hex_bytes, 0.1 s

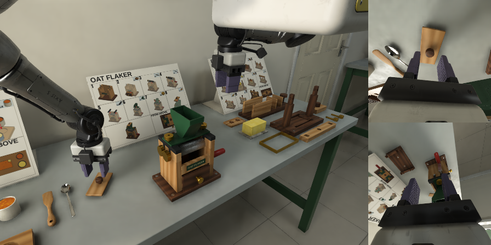R 129 212 666, -1 100 0, 37 0 -93, 51. L -269 438 544, 0 100 0, 100 0 -3, 40. Base. Camera 1349, 0 45 89, 100 1 0

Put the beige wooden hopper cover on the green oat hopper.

8D07D680180380C72C6AA8007FF839800800800929800800800
